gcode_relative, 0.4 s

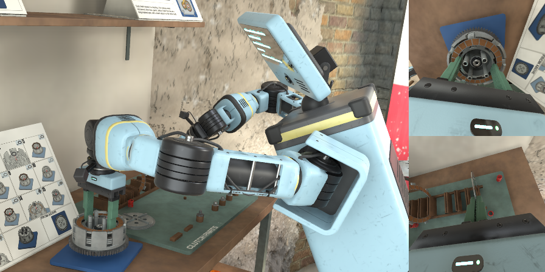R 595 -203 101, 70 -7 -71, -9 -100 0, 1. L 531 345 94, 0 0 -100, 96 -27 0, 66. Base. Camera -59 1377 602, 31 -92 -24, -94 -34 9

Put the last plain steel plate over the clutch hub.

T1 G91 G1 X0.0 Y0.0 Z0.0 A0.0 B0.0 C0.0 S0.0
T2 G91 G1 X-0.4 Y-1.3 Z-0.1 A0.0 B0.0 C0.0 S58.4
